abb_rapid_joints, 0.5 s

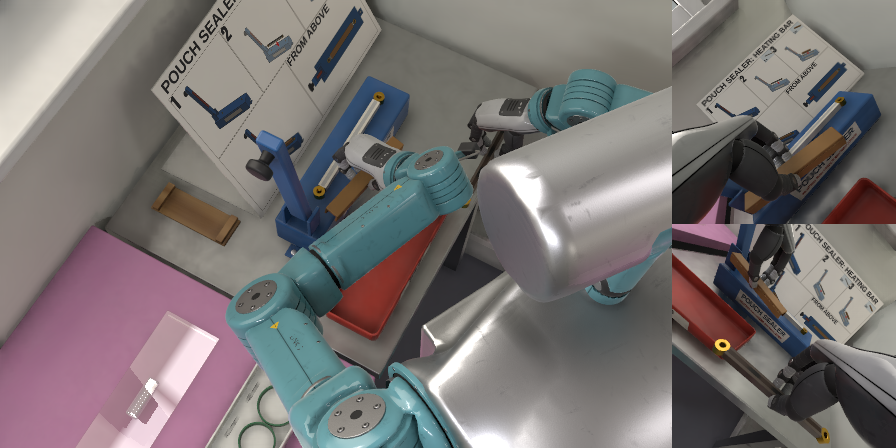R joints 8 48 -27 119 35 -58 14, 406 -233 70, 0 0 -100, 89 46 0, 9, tips 15 34 124, 22 57 125, 4 58 125. L joints 53 3 -83 93 1 -102 97, 460 -28 107, 16 1 -99, -94 -31 -16, 17, tips 15 -30 124, 21 -62 125, 5 -63 125. Torso joints 340. Base. Camera -54 350 1294, 36 -23 -91, -55 -84 -1
T_ROB_R: MoveAbsJ [8.0,47.5,-26.7,119.3,34.5,-57.9,13.8], vmax, fine, tool0;
T_ROB_R: g_MoveTo 8.9;
T_ROB_R: Set_thumb [15.4,33.6,124.3];
T_ROB_R: Set_index [21.8,57.1,125.1];
T_ROB_R: Set_middle [4.0,57.9,125.3];
T_ROB_L: MoveAbsJ [53.0,2.8,-82.9,92.8,0.9,-101.7,96.9], vmax, fine, tool0;
T_ROB_L: g_MoveTo 17.2;
T_ROB_L: Set_thumb [14.6,-30.1,124.1];
T_ROB_L: Set_index [20.8,-62.0,125.3];
T_ROB_L: Set_middle [4.5,-62.8,124.8];
Set_torso [339.6];
Set_base [0.0,0.0,0.0];

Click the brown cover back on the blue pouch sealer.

T_ROB_R: MoveAbsJ [8.0,47.6,-26.7,119.4,34.6,-57.9,13.8], vmax, fine, tool0;
T_ROB_R: g_MoveTo 0.0;
T_ROB_R: Set_thumb [17.6,50.1,118.6];
T_ROB_R: Set_index [20.8,47.3,121.5];
T_ROB_R: Set_middle [4.0,52.5,123.3];
T_ROB_L: MoveAbsJ [61.4,-7.5,-85.7,67.8,8.0,-93.2,105.6], vmax, fine, tool0;
T_ROB_L: g_MoveTo 2.2;
T_ROB_L: Set_thumb [17.3,-55.7,114.3];
T_ROB_L: Set_index [20.0,-44.6,118.6];
T_ROB_L: Set_middle [4.8,-54.2,121.1];
